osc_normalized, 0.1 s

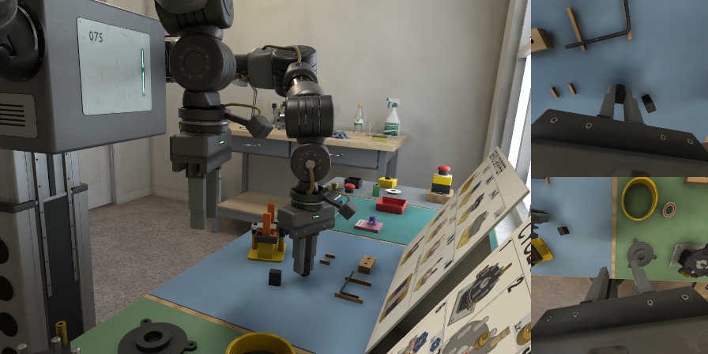R 420 -198 180, 0 0 -100, 11 -99 0, 40. L 532 7 29, 0 0 -100, -57 -82 0, 15. Base. Camera 654 -676 361, -28 93 -23, 95 30 4

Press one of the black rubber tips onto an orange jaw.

[0.000, 0.000, 0.000, 0.000, 0.000, 0.000, 0.27, -0.009, 0.024, 0.078, -0.001, -0.001, 0.017, 0.99, 0.000, 0.000, 0.000]
